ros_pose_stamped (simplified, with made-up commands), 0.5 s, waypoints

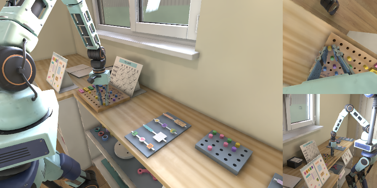R 301 343 804, 0 1 -100, -89 46 0, 24. Base. Camera 204 -481 1281, 33 82 -48, 92 -38 -2
pose: {position: {x: 0.3005, y: 0.3429, z: 0.8042}, orientation: {x: -0.520, y: 0.854, z: 0.003, w: 0.002}}
gripper: {position: 0.0236}
base: {forward: 0.0000, left: 0.0000, turn_left: 0.000}

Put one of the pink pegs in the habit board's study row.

pose: {position: {x: 0.3036, y: 0.3380, z: 0.8289}, orientation: {x: -0.513, y: 0.859, z: 0.001, w: 0.005}}
gripper: {position: 0.0245}
base: {forward: -0.0001, left: 0.0000, turn_left: 0.000}
